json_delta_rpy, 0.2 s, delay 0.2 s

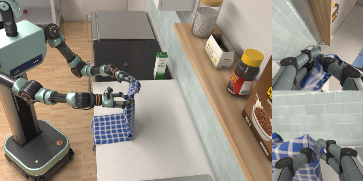R 819 105 1229, 62 77 -17, 78 -63 0, 0, tips 0 -7 146, 12 6 148, -12 5 147. L 729 256 1203, 90 -29 34, -43 -71 55, 0, tips 0 7 146, 12 -3 148, -12 -4 146. Camera 1348 -702 2194, -38 62 -68, 80 59 9

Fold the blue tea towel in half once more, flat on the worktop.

{"right": {"position": {"x": 3.0, "y": 4.7, "z": 11.3}, "rotation": {"roll": 2.3, "pitch": -2.2, "yaw": -1.9}}, "left": {"position": {"x": 10.6, "y": 8.4, "z": 12.2}}}
